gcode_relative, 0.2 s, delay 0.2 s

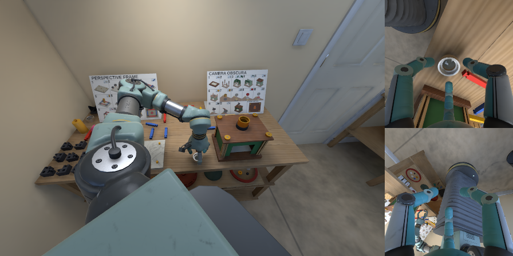R 336 -428 322, 0 29 -96, -100 0 0, 49, tips 0 -33 147, 28 16 147, -28 16 146. L 332 324 44, 0 0 -100, -43 90 0, 64, tips 0 40 147, 35 -20 147, -35 -20 147. Base. Head 50 45. Camera 76 62 603, 45 54 -71, 77 -64 0

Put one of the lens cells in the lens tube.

T1 G91 G1 X0.0 Y0.0 Z0.0 A0.0 B0.0 C0.0 S49.4
T2 G91 G1 X-0.7 Y0.0 Z-3.0 A0.0 B0.0 C0.0 S64.2
